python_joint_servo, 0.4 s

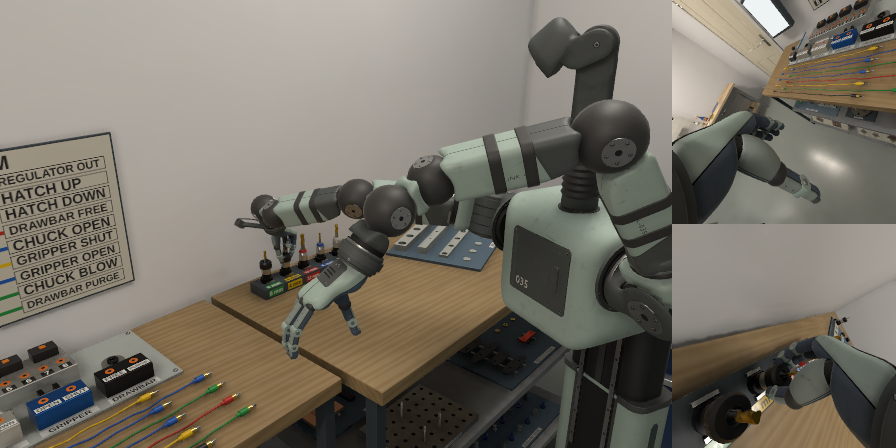R joints 100 35 -28 33 38 -67 62, 409 -691 944, -1 1 -100, -73 -69 0, 25, tips 9 20 104, 21 56 105, 4 59 105, -9 37 47. L joints 153 1 32 91 32 -25 0, 570 72 1155, 0 0 -100, -100 0 0, 81, tips 13 10 103, 18 -89 104, 3 -89 105, -11 -90 102. Torso joints 743. Base. Camera 799 722 1579, -34 -87 -35, -93 37 -3
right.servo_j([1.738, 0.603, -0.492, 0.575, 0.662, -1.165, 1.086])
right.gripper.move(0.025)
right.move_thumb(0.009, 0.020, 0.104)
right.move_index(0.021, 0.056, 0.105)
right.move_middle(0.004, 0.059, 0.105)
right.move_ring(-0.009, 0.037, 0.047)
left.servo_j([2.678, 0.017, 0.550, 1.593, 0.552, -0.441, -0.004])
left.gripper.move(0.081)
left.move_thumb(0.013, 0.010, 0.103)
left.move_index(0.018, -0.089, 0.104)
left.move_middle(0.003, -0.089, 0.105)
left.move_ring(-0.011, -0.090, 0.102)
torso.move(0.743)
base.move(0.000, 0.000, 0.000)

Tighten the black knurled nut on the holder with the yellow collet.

right.servo_j([1.739, 0.603, -0.494, 0.576, 0.664, -1.169, 1.089])
right.gripper.move(0.027)
right.move_thumb(0.009, 0.019, 0.104)
right.move_index(0.021, 0.057, 0.105)
right.move_middle(0.004, 0.060, 0.105)
